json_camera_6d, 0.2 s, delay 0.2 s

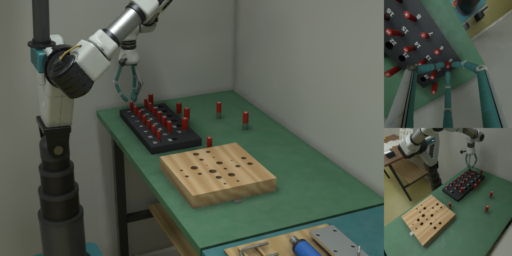R -238 -117 2447, 1 92 40, -73 -27 63, 22, tips 0 -17 200, 15 9 200, -15 9 200. Base. Camera 1819, 0 -92 -40
{"arm": {"position": [-0.238, -0.117, 2.447], "rotation": [-0.683, 0.297, -0.667, -0.730, -0.271, 0.627], "gripper": 0.022, "thumb": [0.000, -0.017, 0.200], "index": [0.015, 0.009, 0.200], "middle": [-0.015, 0.009, 0.200]}, "base": [0.000, 0.000, 0.000]}

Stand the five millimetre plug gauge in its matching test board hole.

{"arm": {"position": [-0.238, -0.094, 2.458], "rotation": [-0.683, 0.297, -0.667, -0.730, -0.271, 0.627], "gripper": 0.021, "thumb": [0.000, -0.017, 0.200], "index": [0.015, 0.008, 0.200], "middle": [-0.015, 0.008, 0.200]}, "base": [0.000, 0.000, 0.000]}
